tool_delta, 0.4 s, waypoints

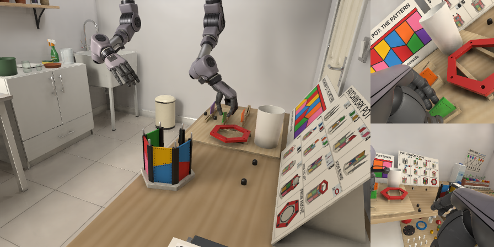R -224 243 1022, 46 89 -2, 43 -24 -87, 96, tips 15 -12 123, 26 105 124, 5 106 125, -16 106 122, -40 102 103. L 183 368 993, 0 100 0, -92 0 39, 18, tips 15 -30 124, 22 -63 125, 5 -63 125, -11 -40 66, -27 -38 59. Base. Camera 426, 1 39 92, 100 -2 0

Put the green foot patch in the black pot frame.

R500500500499500499500t500500500i500500500m500500500r500500500 L500500500500500500492t500495500i500505500m500505500r500500499l500500499 B500500500
